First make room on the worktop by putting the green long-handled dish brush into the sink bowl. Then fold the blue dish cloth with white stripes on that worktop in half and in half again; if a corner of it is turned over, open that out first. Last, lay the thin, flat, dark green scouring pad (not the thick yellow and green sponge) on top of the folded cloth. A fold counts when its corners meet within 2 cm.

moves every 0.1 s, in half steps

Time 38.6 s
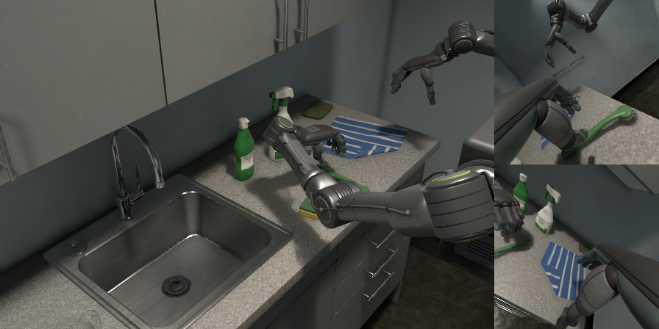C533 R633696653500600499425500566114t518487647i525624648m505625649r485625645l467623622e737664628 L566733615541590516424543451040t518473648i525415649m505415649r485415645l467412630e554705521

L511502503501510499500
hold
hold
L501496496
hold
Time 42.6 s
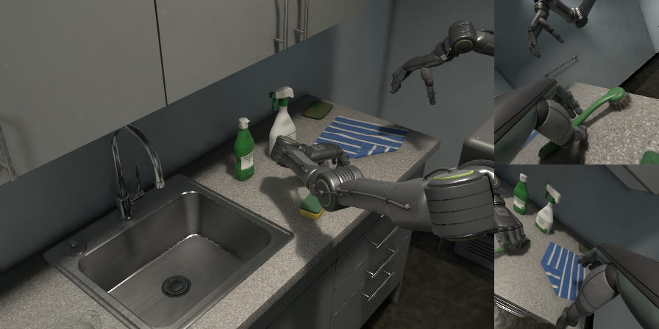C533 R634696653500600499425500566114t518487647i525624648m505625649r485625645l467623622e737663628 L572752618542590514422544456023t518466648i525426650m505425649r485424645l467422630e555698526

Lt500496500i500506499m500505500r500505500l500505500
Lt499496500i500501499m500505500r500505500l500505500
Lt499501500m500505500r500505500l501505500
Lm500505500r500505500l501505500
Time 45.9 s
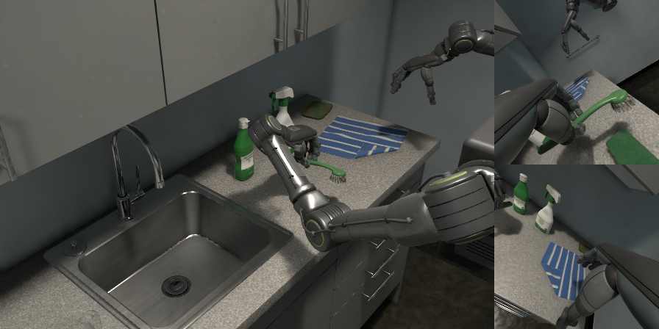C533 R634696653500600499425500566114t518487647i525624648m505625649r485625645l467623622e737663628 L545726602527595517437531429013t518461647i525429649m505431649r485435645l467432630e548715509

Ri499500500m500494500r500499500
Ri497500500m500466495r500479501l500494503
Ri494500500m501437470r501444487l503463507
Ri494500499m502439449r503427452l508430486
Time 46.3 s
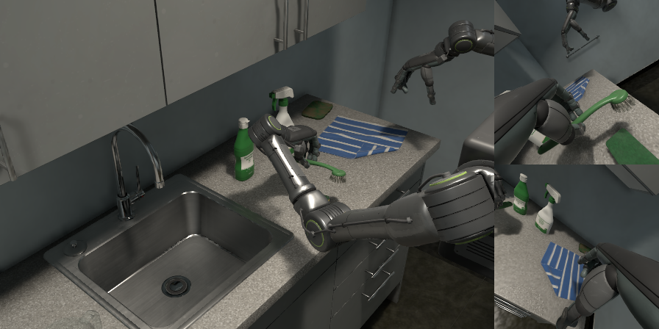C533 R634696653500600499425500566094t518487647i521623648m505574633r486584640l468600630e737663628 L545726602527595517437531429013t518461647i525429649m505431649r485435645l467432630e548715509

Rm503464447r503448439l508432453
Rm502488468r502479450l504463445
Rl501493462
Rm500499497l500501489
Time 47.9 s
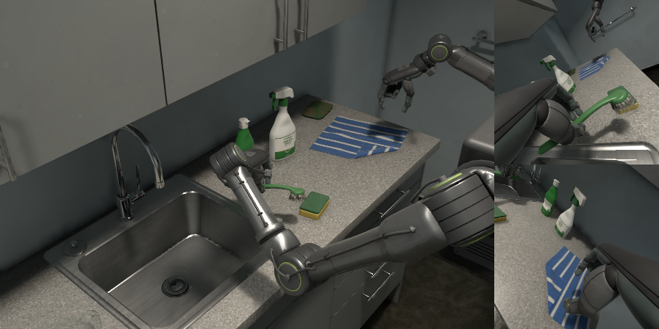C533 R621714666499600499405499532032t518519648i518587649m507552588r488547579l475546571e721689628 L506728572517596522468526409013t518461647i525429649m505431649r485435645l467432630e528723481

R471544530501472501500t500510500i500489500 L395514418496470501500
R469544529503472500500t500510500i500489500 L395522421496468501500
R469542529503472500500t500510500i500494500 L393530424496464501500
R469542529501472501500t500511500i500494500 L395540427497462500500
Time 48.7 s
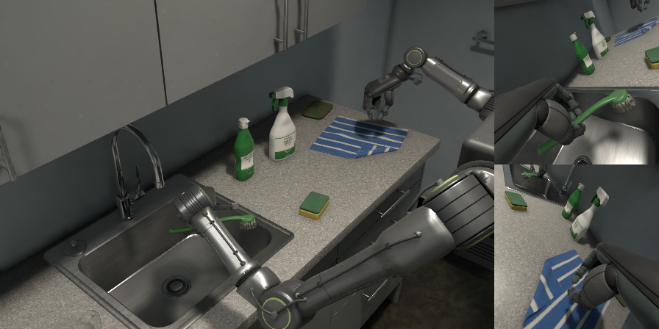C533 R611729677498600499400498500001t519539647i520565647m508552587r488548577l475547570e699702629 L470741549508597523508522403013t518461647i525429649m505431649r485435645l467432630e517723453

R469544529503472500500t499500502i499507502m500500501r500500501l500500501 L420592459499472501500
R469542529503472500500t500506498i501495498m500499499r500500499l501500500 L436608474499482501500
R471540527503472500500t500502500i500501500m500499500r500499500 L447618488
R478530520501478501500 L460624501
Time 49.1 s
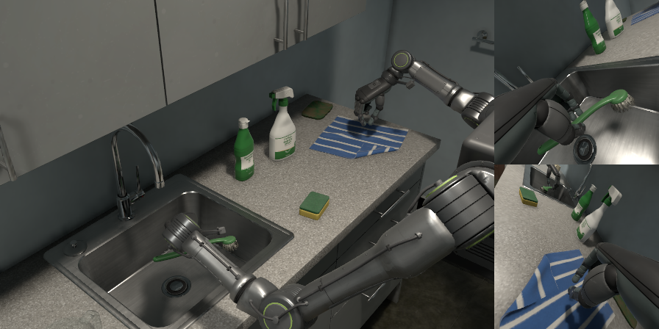C533 R605738683497600499402497480001t518541647i519569648m508552588r488548578l475547570e686702630 L456762544505597522521520404013t518461647i525429649m505431649r485436644l467432630e518724450

R486520514500486500500m500500501r500500501l500500501 L469626506
R494510506501492499500 L477620506
L483608506
L489588506
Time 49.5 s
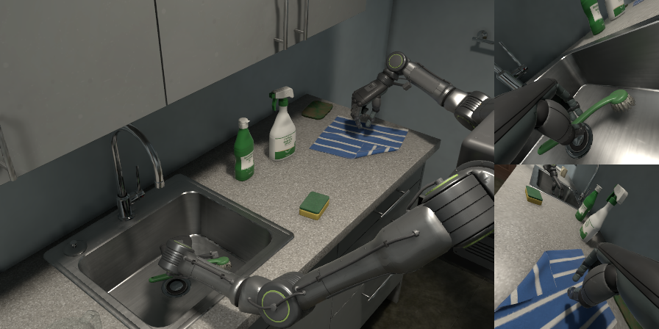C533 R604741685498600500403498475005t518539648i519572649m508552589r488548579l475547571e680702631 L451783545505597522521520404013t518461647i525429649m505431649r485436644l467432630e518722458

R500496497 L496570504
R500496497 L500552503
L500538500
L501522499
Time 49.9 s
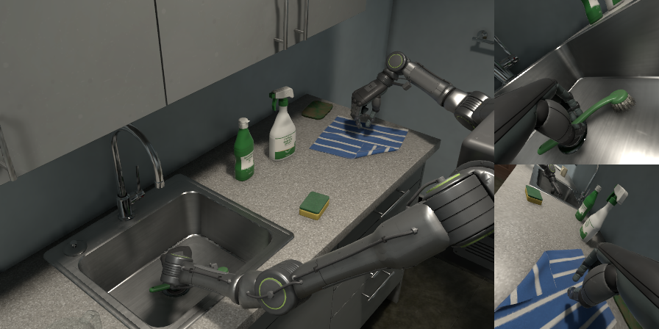C533 R604741685498600500403498475005t518539648i519572649m508552589r488548579l475547571e680702631 L450792546505597522521521404013t518461647i525429649m505431649r485436644l467432630e517719464

hold
L504500499
hold
hold
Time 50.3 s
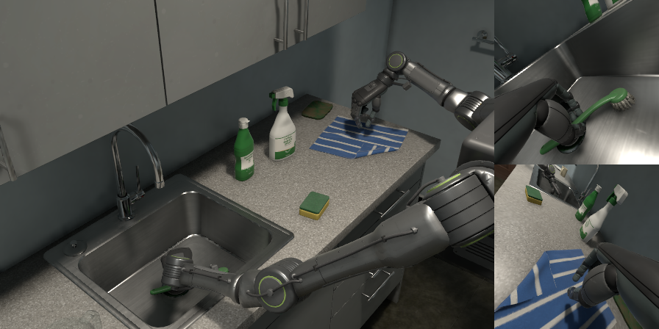C533 R604741684498600500403498475005t518539648i519572649m508552589r488548579l475547571e680702631 L450793546504597522521521404013t518461647i525429649m505431649r485436644l467432630e516719465

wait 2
L503496500
R501494496
L503496500
hold
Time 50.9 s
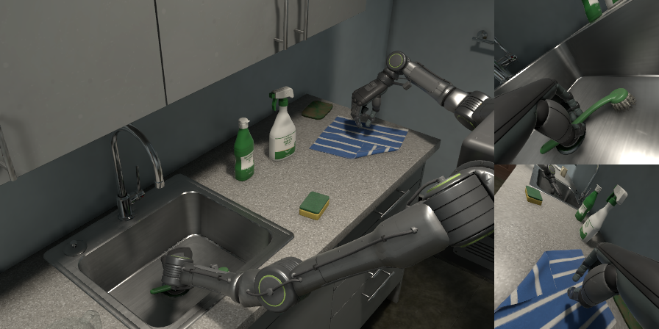C533 R604740684498600500403498475005t518539648i519572649m508552589r488548579l475547571e681701631 L450794546504597522521521404013t517461647i525430649m505431649r485436644l467432630e516718465

L503498500
hold
hold
Lt501490497i500506498m500505498r500500501
Lt500498500i500501500m500501500r500500501
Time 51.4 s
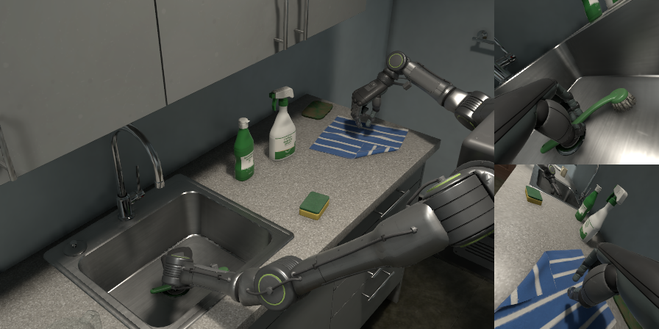C533 R604740684498600500403498475005t518539648i519572649m508552589r488548579l475547571e681701631 L450794547504597522521521404014t517461647i525430649m505431649r485436644l467432630e516718466

Lt500501500i500499500m500499500r500499500
Ll500499500
Lt500500499i500499500m500499500r500498499l500498500
Lt500500499i500499500m500499500
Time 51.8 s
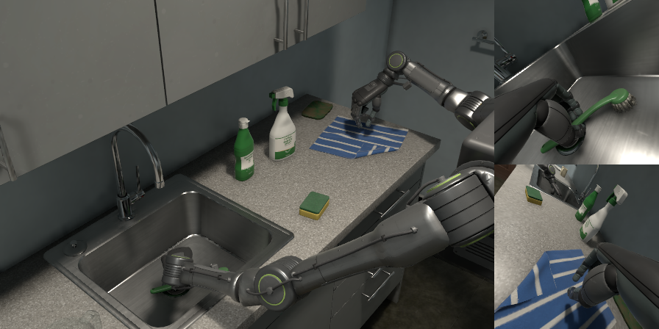C533 R604740684498600500403498475005t518539648i519572649m508552589r488548579l475547571e681701631 L450794546504597522521521404017t517464647i525428649m505429650r485434644l467431630e516718466

Lt500503500i500496500m500496500r500496500l500496500
Lt501508500i500492500m500490499r500490501l500492500
Lt501510500i500489500m500487499r500486501l499486500
Lt501510501i500489501m500488500l498483500
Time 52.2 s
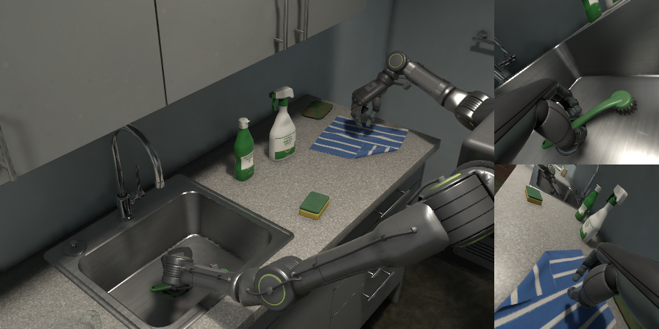C533 R604740684498600500403498475005t518539648i519572649m508552589r488548579l475547571e681701631 L450794546504597522521521404036t518472647i525419649m505418649r485423645l467420630e516718466

Lt500505500i500493500r500488500l501488500
Lr500492500l501493500
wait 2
Lt500500501
hold
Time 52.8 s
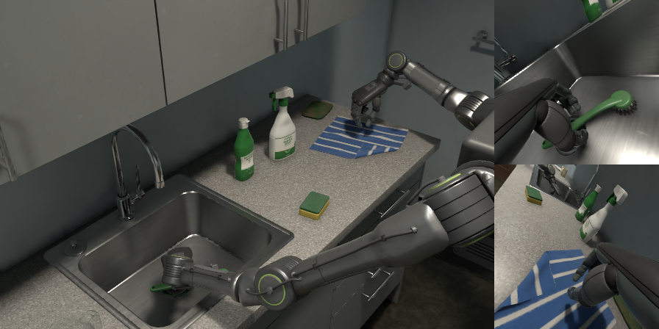C533 R604740684498600500403498475005t518539648i519572649m508552589r488548579l475547571e681701631 L450794546504597522521521404044t518475648i525414649m505414649r485413645l467410630e516718466

L504490496
L504474496
L504454493
L507434493
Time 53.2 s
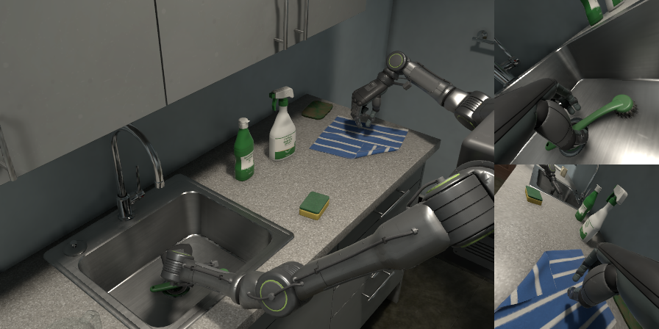C533 R604740684498600500403498475005t518539648i519572649m508552589r488548579l475547571e681701631 L451790546504597522521521404044t518475648i525414649m505414649r485413645l467410630e517720463

R501502496 L511422488
R501516499 L514414486
R501534499500502500500 L517408477
R501548499 L522400471
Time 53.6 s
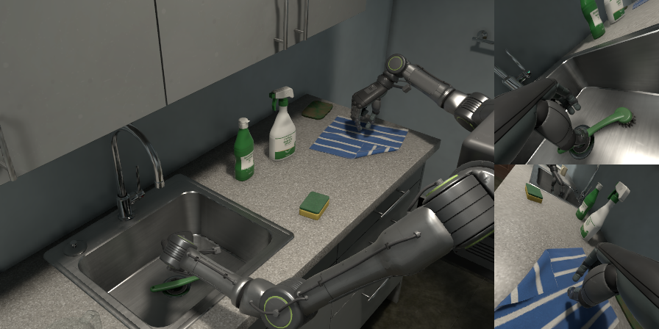C533 R604743685498600500403498475005t518539648i519572649m508552589r488548579l475547571e680702630 L453776544504598522521521404044t518475648i525414649m505414649r485413645l467410630e519724455

R501552499 L529392464
R501546499 L533386457
R503540497 L536388454
R503532497 L537392447
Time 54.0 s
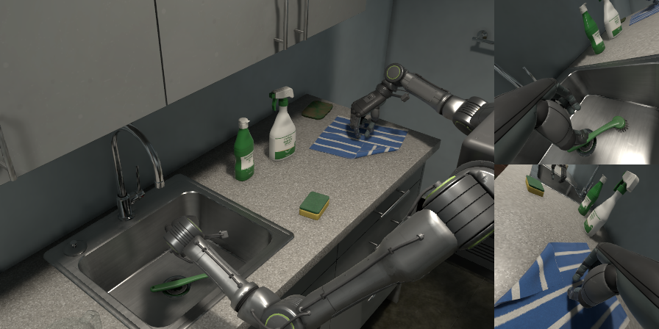C533 R604753685498600499403498476005t518539648i519572649m508552589r488548579l475547571e679705628 L459754537503597522521521405044t518475648i525414649m505414649r485413645l467410630e519725443

R501524499 L539398440501498499500
R501512499 L541404429500492500500
L544412420496484501500
R501500496 L548422413494480503500
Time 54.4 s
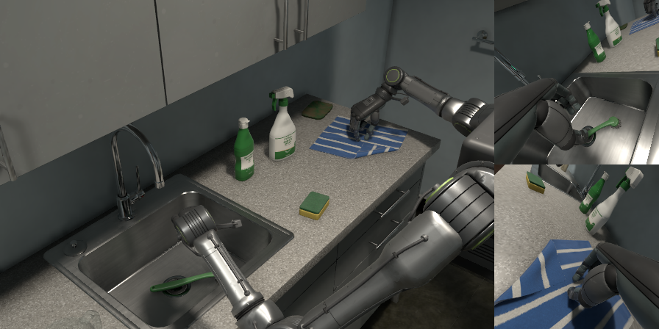C533 R604755685498600500403498476004t518539648i519572649m508552589r488548579l475547571e678706628 L466738524500598521527520406044t518475648i525414649m505414649r485413645l467410630e518724428

L549430409494476503500
L549438403494476503500
L548442404494476503500
L542450413494480503500
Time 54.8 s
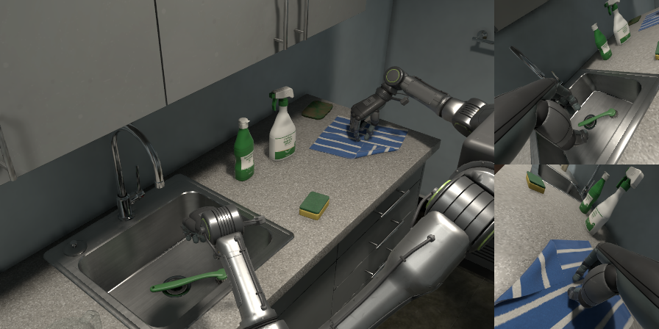C533 R604755685498600500403498476004t518539648i519572649m508552589r488548579l475547571e678706628 L473728509495598518539519410044t518475648i525414649m505414649r485413645l467410630e518719409

L537458427497484503500
L526470447497488503500
L518480464497492500500
hold
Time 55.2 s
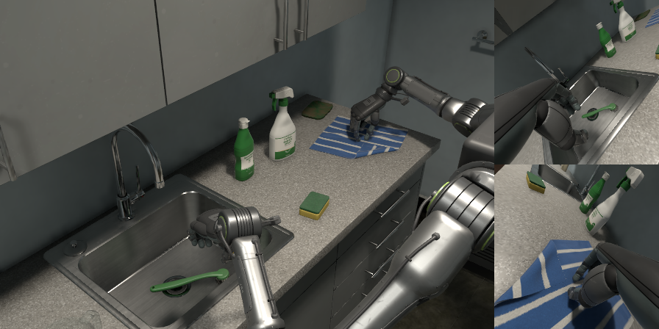C533 R604755685498600500403498476004t518539648i519572649m508552589r488548579l475547571e678706628 L478721498491598516546518413044t518475648i525414649m505414649r485413645l467410630e518712395

hold
hold
L500498497
hold
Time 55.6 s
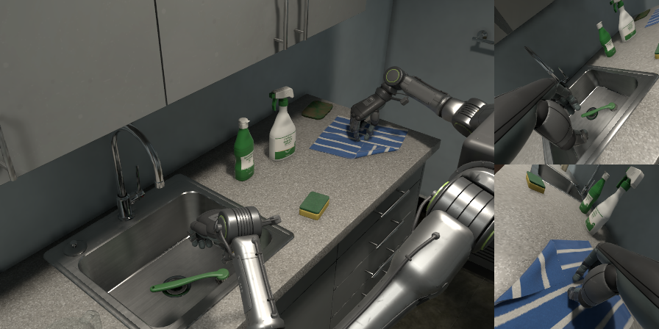C533 R604755685498600500403498476005t518539648i519572649m508552589r488548579l475547571e678706628 L478721498492598515547517413044t518475648i525414649m505414649r485413645l467410630e518711395

R503498494t501500499
R505496486
R508494474t500500499
R509492467
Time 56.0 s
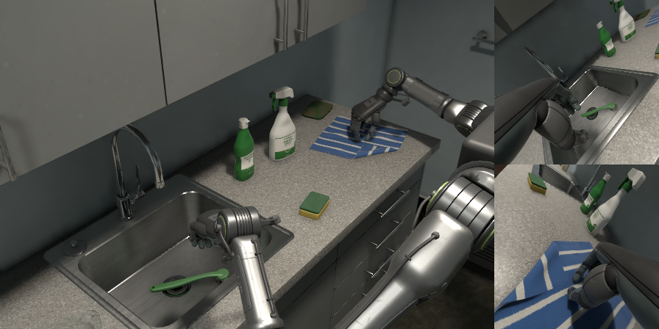C533 R604755682498600500403498476004t518539647i519572649m508552589r488548579l475547571e680708627 L478721498492599515547517413044t518475648i525414649m505414649r485413645l467410630e518711394

R511494463t500500501
R512496462t500500501
R512498462
R509498462
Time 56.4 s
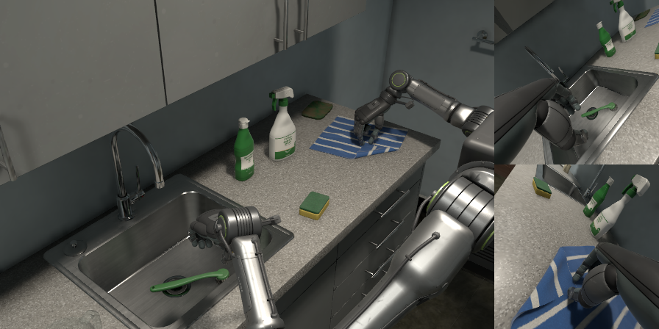C533 R606755676498600500403498476005t518539648i519572649m508552589r488548579l475547571e686711624 L478721498492598515547517413044t518475648i525414649m505414649r485413645l467410630e518711394

R509500462
R509498462
R511498460
R511498463
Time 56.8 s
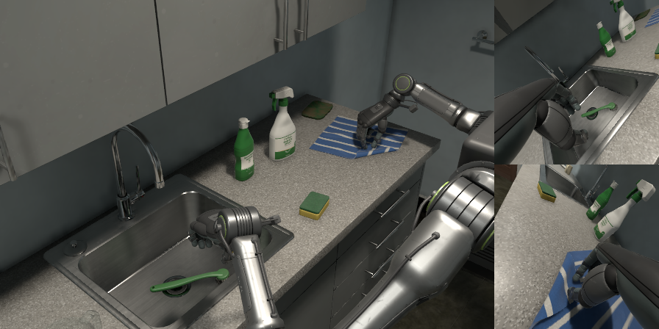C533 R608755669498600500403498476005t518539648i519572649m508552589r488548579l475547571e691714621 L478721498492598515547517413044t518475648i525414649m505414649r485413645l467410630e518711395

R511500463
R511498463
R511498460
R509498462
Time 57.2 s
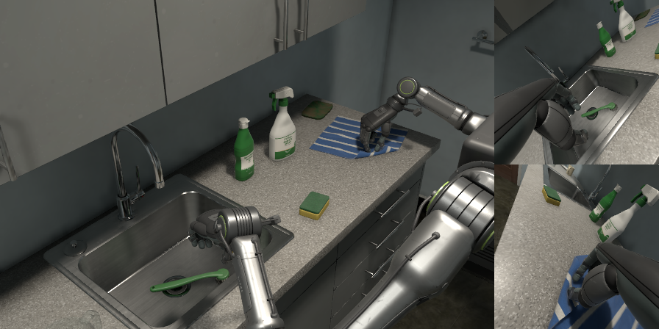C533 R609755662498600500403498476005t518539648i519572649m508552589r488548579l475547571e696717618 L478721498492599515547517413044t518475648i525414649m505414649r485413645l467410630e518711395

R509500462
R509498462
R511498460
R512498462
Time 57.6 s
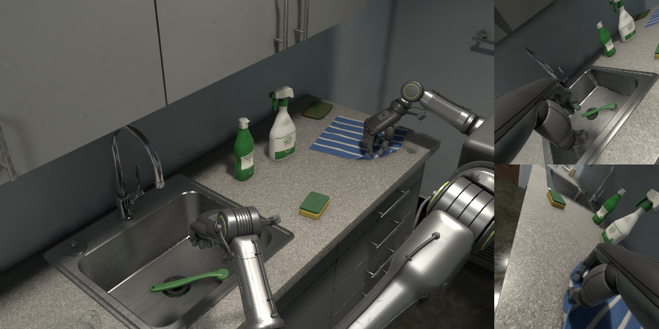C533 R611755657498600500403498476004t518539648i519572649m508552589r488548579l475547571e700719615 L478721498492598515547517413044t518475648i525414649m505414649r485413645l467410630e518711395

R511498463
R511500463
R509498462
R511498460
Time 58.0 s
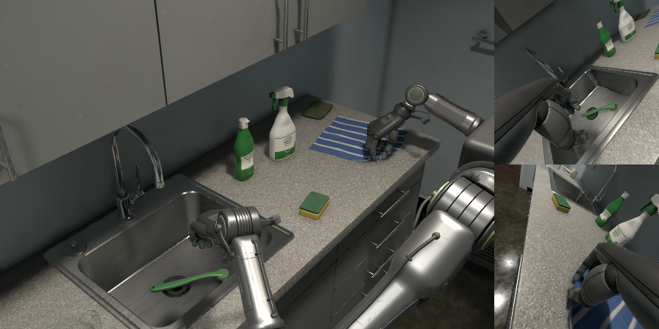C533 R612755649498600500403498476004t518539648i519572649m508552589r488548579l475547571e704721613 L478721498492598515547517413044t518475648i525414649m505414649r485413645l467410630e518711395

R509496462
R511498463
R511498463
R511496463
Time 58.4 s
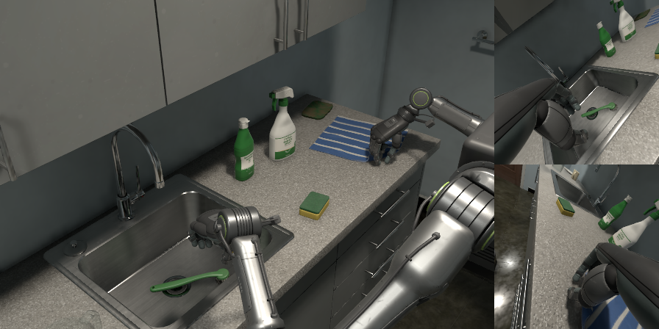C533 R614754643498600500403498476004t518539648i519572649m508552589r488548579l475547571e707723610 L478721498492598515547517413044t518475648i525414649m505414649r485413645l467410630e518711395

R511488463
R509470467
R504452482499504501500
R497442509499512501500
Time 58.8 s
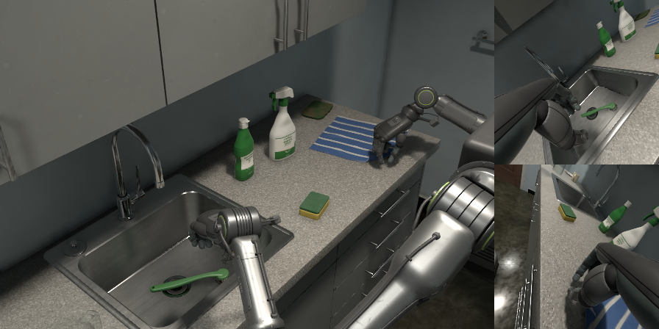C533 R615750638498600500403498477004t518539648i519572649m508552589r488548579l475547571e711722609 L478721498492598515547517413044t518475648i525414649m505414649r485413645l467410630e518711395

R487442540500522500500
R476442571500532500500
R469446590500538500500
R468450591500538500500
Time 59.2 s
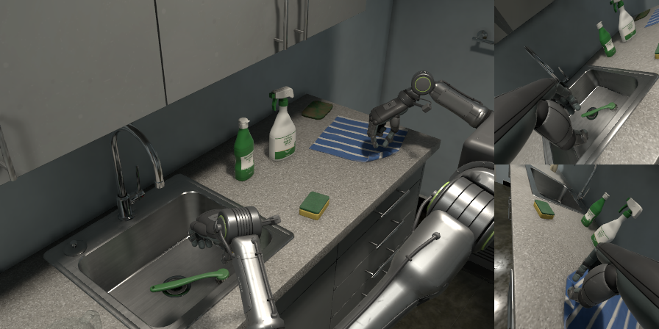C533 R611740649498600500400498493004t518539648i519572649m508552589r488548579l475547571e708716616 L478721498492598515547517413044t518475648i525414649m505414649r485413645l467410630e518711395

R473456580501534501500
R481466557501524501500
R489478537501516501500
R495488517
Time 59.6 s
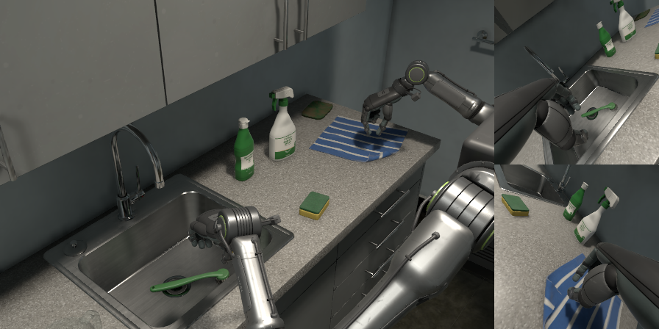C533 R607734660497600500401497510004t518539648i519572649m508552589r488548579l475547571e702711621 L478721498492598515547517413044t518475648i525414649m505414649r485413645l467410630e518711395

hold
hold
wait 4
R503500500
hold
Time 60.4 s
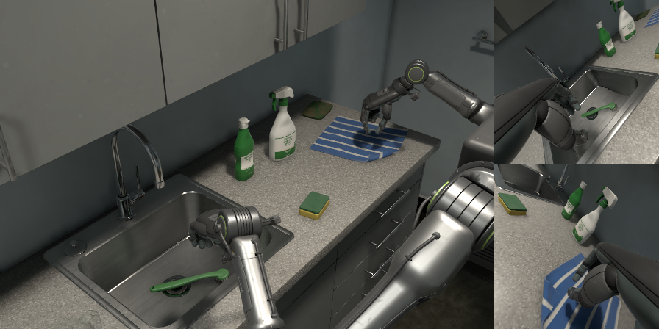C533 R607734661497600500401497511004t518539648i519572649m508552589r488548579l475547571e702711621 L478721498492598515547517413044t518475648i525414649m505414649r485413645l467410630e518711395

hold
hold
R501506501501494499500
R500514506500486500500
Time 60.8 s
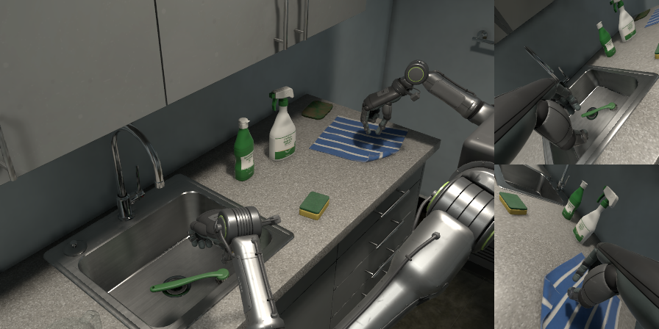C533 R607735662497600501400497509004t518539648i519572649m508552589r488548579l475547571e702711621 L478721498492598515547517413044t518475648i525414649m505414649r485413645l467410630e518711395

R496526513500476500500
R495536517500468500500
R493544521500460500500
R493546521500456500500
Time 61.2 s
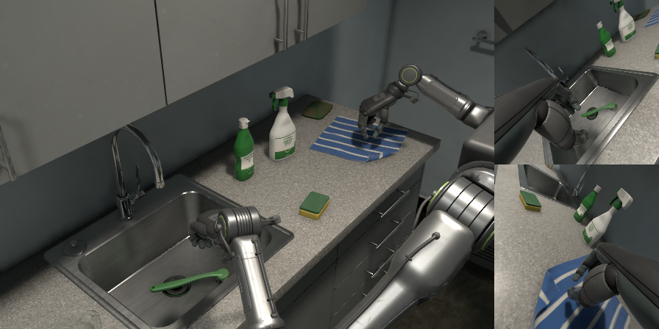C533 R606742665497600500401497489004t518539648i519572649m508552589r488548579l475547571e697712622 L478721498492598515547517413044t518475648i525414649m505414649r485413645l467410630e518711395

R492546523500456500500
R495544520500460500500
R496542513500470500500
R500538503503480500500
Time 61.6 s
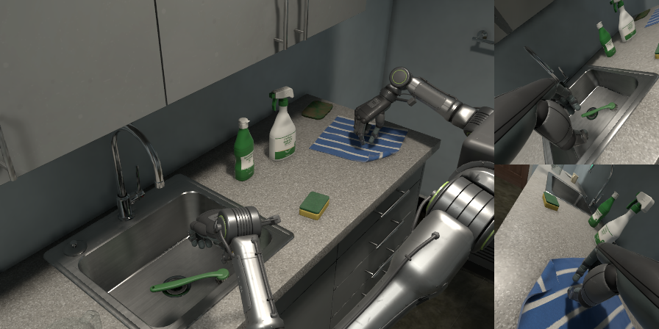C533 R604750668497600499406497467004t518539648i519572649m508552589r488548579l475547571e687712623 L478721498492598515547517413044t518475648i525414649m505414649r485413645l467410630e518711395

R505536489
R510528479501496499500
R514518469
R515508464
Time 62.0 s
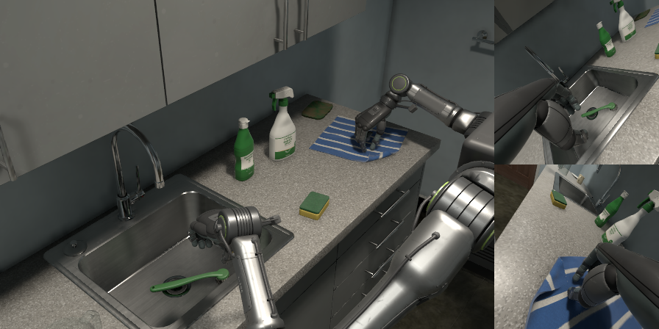C533 R606755665498600499407498464004t518539648i519572649m508552589r488548579l475547571e688715621 L478721498492598515547517413044t518475648i525414649m505414649r485413645l467410630e518711394

R515500464
R515498464
R516498463
R516500463
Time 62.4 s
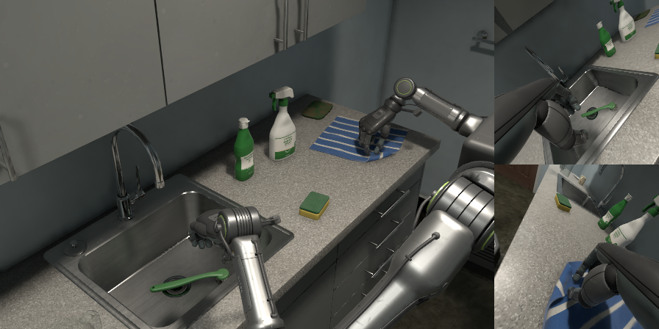C533 R608755659498600500407498464004t518539648i519572649m508552589r488548579l475547571e693718618 L478721498492598515547517413044t518475648i525414649m505414649r485413645l467410630e518711394

R516498463
R516498463
R515498464
R515498464
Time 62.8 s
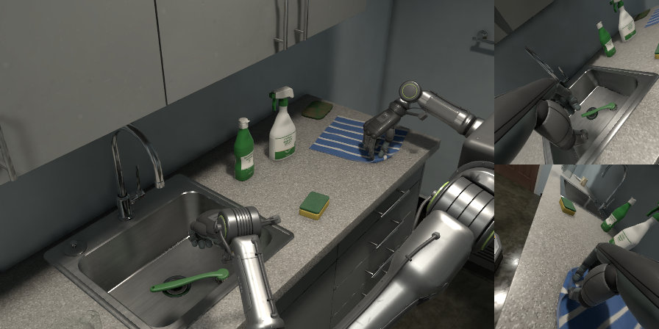C533 R611755653498600500407498464004t518539648i519572649m508552589r488548579l475547571e698720615 L478721498492598515547517413044t518475648i525414649m505414649r485413645l467410630e518711395

R515498464
R516498463
R516500463
R516498463
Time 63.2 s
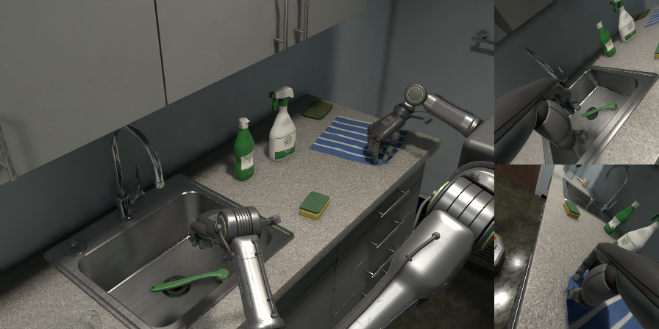C533 R613755647498600500407498464004t518539648i519572649m508552589r488548579l475547571e703721613 L478721498492598515547517413044t518475648i525414649m505414649r485413645l467410630e518711395

R515498462
R513496463
R514488466
R512474470
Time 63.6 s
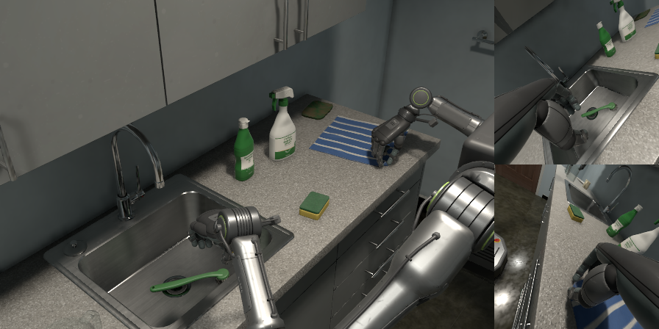C533 R616754640498600500407498464004t518539648i519572649m508552589r488548579l475547571e707723610 L478721498492598515547517413044t518475648i525414649m505414649r485413645l467410630e518711395

R508456483499504501500
R503448497499510501500
R493448521500522500500
R485456541500532500500
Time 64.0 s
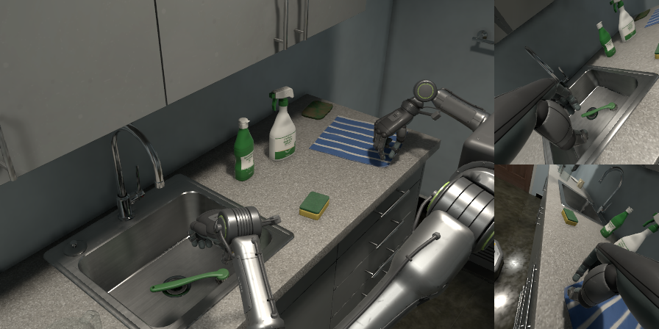C533 R615745640498600500404498472004t518539648i519572649m508552589r488548579l475547571e710719613 L478721498492598515547517413044t518475648i525414649m505414649r485413645l467410630e518711395

R478460557500540500500
R474462564500544500500
R474462564501546501500
R474464564501544501500
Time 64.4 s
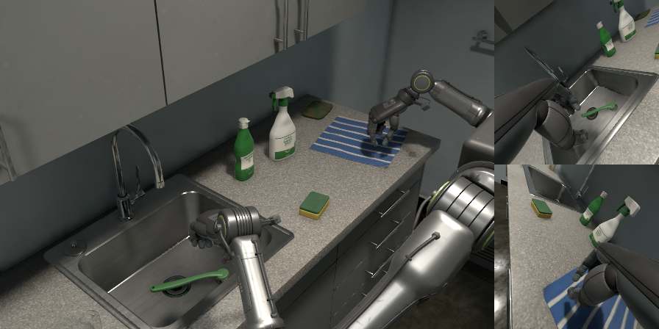C533 R611739652498600500400498498004t518539648i519572649m508552589r488548579l475547571e707715617 L478721498492598515547517413044t518475648i525414649m505414649r485413645l467410630e518711395

R480468558501540501500
R482472550501534501500
R488478536501526501500
R492486523503516500500
